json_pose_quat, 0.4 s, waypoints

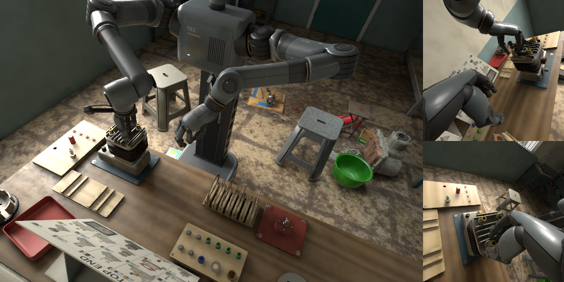R 570 -75 202, 16 14 -98, -75 -62 -21, 21, tips 17 28 124, 25 65 125, 6 65 124, -13 40 66. L 505 144 243, 0 0 -100, -83 56 0, 47, tips 17 -15 124, 26 -78 125, 6 -78 125, -13 -40 66. Base. Camera 1014 400 832, -65 -24 -72, -43 90 9
{"right": {"position": [0.570, -0.075, 0.202], "rotation": [0.096, -0.900, 0.423, -0.044], "gripper": 0.021, "thumb": [0.017, 0.028, 0.124], "index": [0.025, 0.065, 0.125], "middle": [0.006, 0.065, 0.124], "ring": [-0.013, 0.040, 0.066]}, "left": {"position": [0.505, 0.144, 0.243], "rotation": [0.001, 0.466, -0.885, 0.000], "gripper": 0.047, "thumb": [0.017, -0.015, 0.124], "index": [0.026, -0.078, 0.125], "middle": [0.006, -0.078, 0.125], "ring": [-0.013, -0.040, 0.066]}, "base": [0.000, 0.000, 0.000]}

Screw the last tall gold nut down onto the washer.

{"right": {"position": [0.571, -0.075, 0.203], "rotation": [0.094, -0.900, 0.423, -0.044], "gripper": 0.013, "thumb": [0.017, 0.033, 0.124], "index": [0.025, 0.060, 0.125], "middle": [0.006, 0.060, 0.124], "ring": [-0.013, 0.041, 0.066]}, "left": {"position": [0.505, 0.145, 0.243], "thumb": [0.016, -0.015, 0.124], "index": [0.026, -0.079, 0.125], "middle": [0.006, -0.079, 0.125]}}
